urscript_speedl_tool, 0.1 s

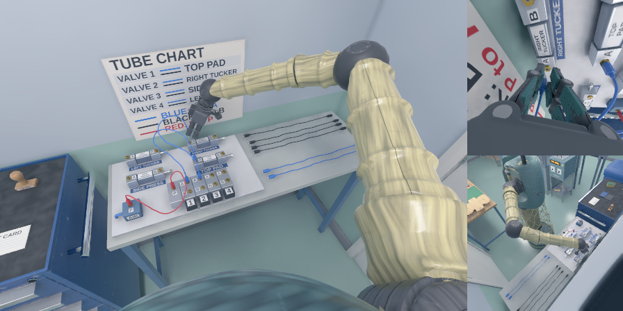R -179 649 746, -42 91 5, -14 -1 -99, 14. Base. Head -18 47. Camera 765, 0 73 68, 100 0 0

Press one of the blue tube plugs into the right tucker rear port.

speedl(in_tool([0.027, 0.009, 0.058, 0.00, 0.00, 0.00]), a=5)
rq_move(255)
set_base([0.000, 0.000, 0.00])
set_head([0.00, 0.00])
